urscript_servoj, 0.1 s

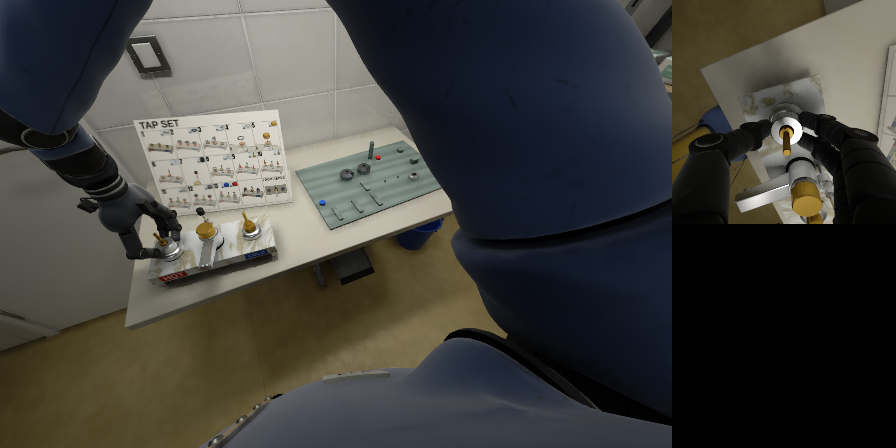R joints 130 -15 -122 101 -40 31 -135, 578 306 106, 0 1 -100, 96 -29 -1, 31, tips 0 -26 176, 15 27 178, -15 28 178. Torso joints 578. Base. Camera 130 -22 589, 62 -18 -77, -28 -96 0
servoj([2.2730, -0.2670, -2.1303, 1.7566, -0.6986, 0.5339, -2.3503])
rq_move(203)
set_thumb([0.000, -0.026, 0.176])
set_index([0.015, 0.027, 0.178])
set_middle([-0.015, 0.028, 0.178])
set_torso([0.578])
set_base([0.000, 0.000, 0.0000])

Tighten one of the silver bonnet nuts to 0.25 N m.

servoj([2.2133, -0.2366, -2.0654, 1.7473, -0.8119, 0.5019, -1.9195])
rq_move(228)
set_thumb([0.000, -0.007, 0.169])
set_index([0.015, 0.011, 0.173])
set_middle([-0.015, 0.011, 0.173])
set_base([0.000, 0.000, 0.0001])
